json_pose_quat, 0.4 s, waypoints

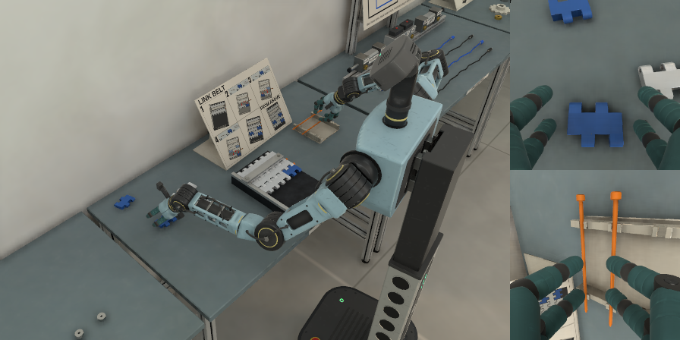R 479 -445 82, 57 -10 -82, -81 14 -57, 20, tips 19 -18 131, 19 18 131, -19 18 131, -19 -18 131. L 684 334 43, 64 -10 -77, -16 -99 0, 78, tips 19 47 131, 19 -47 131, -19 -47 131, -19 47 131. Base. Camera -248 1155 1327, 41 -62 -67, -83 -55 0
{"right": {"position": [0.479, -0.445, 0.082], "rotation": [0.194, -0.613, 0.730, -0.230], "gripper": 0.020, "thumb": [0.019, -0.018, 0.131], "index": [0.019, 0.018, 0.131], "middle": [-0.019, 0.018, 0.131], "ring": [-0.019, -0.018, 0.131]}, "left": {"position": [0.684, 0.334, 0.043], "rotation": [0.027, 0.937, -0.074, 0.341], "gripper": 0.078, "thumb": [0.019, 0.047, 0.131], "index": [0.019, -0.047, 0.131], "middle": [-0.019, -0.047, 0.131], "ring": [-0.019, 0.047, 0.131]}, "base": [0.000, 0.000, 0.000]}

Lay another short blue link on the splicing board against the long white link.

{"right": {"rotation": [0.194, -0.613, 0.730, -0.231], "index": [0.019, 0.018, 0.130], "middle": [-0.019, 0.018, 0.132], "ring": [-0.019, -0.017, 0.131]}, "left": {"position": [0.689, 0.334, 0.025], "rotation": [0.026, 0.937, -0.071, 0.341], "thumb": [0.019, 0.048, 0.131], "middle": [-0.019, -0.048, 0.131]}}
